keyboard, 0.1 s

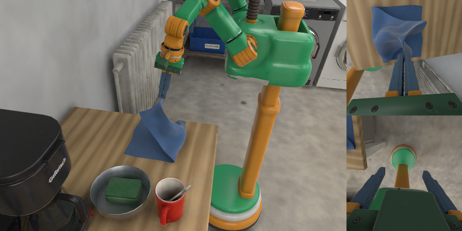R 81 363 1084, 0 100 0, 20 0 98, 80. L -31 478 748, -19 98 3, -96 -19 19, 2. Camera 1516, 0 60 80, 100 -1 0

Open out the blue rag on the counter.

L> d22 r6 s5 l1 x1
